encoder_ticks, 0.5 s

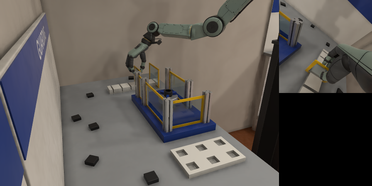R joints 43 32 60 29 -68 -54, 630 -371 115, 0 0 -100, 99 10 0, 25, tips 20 33 149, 27 78 150, 5 78 150, -16 79 145. Torso joints 834. Base. Camera 900 873 532, -20 -89 -41, -97 23 -4
2538,2412,2726,2378,1273,1430,25,20,33,149,27,78,150,5,78,150,-16,79,145,834,0,0,2048

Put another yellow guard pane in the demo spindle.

2539,2410,2731,2377,1271,1430,5,19,43,149,27,64,151,5,67,150,-16,70,145,834,0,0,2048
